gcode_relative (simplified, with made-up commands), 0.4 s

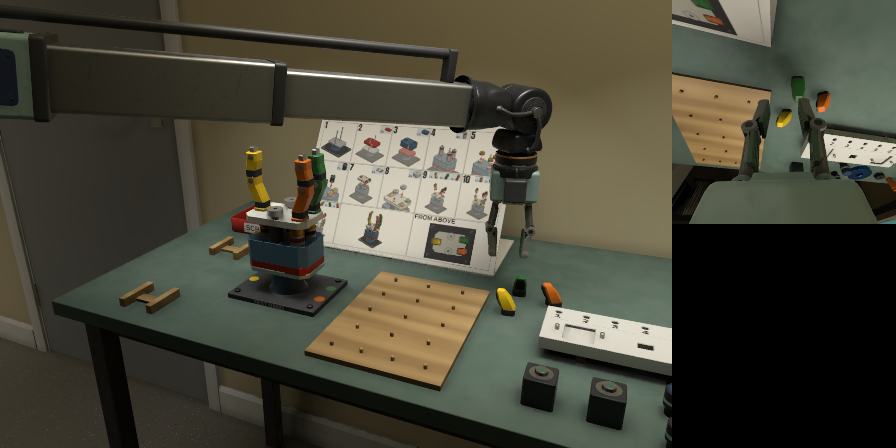R 721 -682 88, 0 0 -100, 26 -96 0, 37. Base. Camera -176 -850 456, 82 45 -35, 47 -88 -2

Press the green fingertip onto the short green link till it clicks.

G91 G1 X2.6 Y-11.7 Z-11.1 A0.1 B0.2 C-1.4 S37.0
